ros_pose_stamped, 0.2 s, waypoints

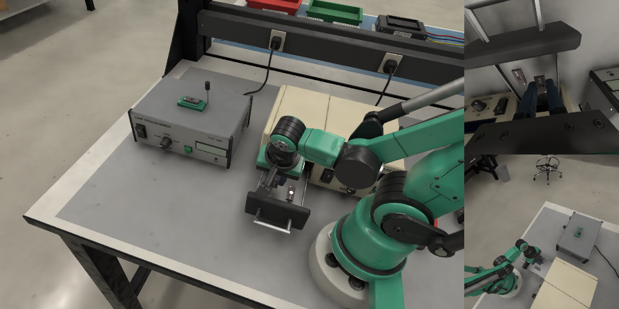R 169 -98 72, 0 -34 -94, 100 0 0, 15. Camera 167 282 504, 17 -68 -72, -95 -31 7
pose: {position: {x: 0.1691, y: -0.0977, z: 0.0715}, orientation: {x: 0.696, y: 0.697, z: -0.123, w: 0.123}}
gripper: {position: 0.0146}

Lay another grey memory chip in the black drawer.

pose: {position: {x: 0.1691, y: -0.0978, z: 0.0675}, orientation: {x: 0.692, y: 0.700, z: -0.122, w: 0.123}}
gripper: {position: 0.0108}
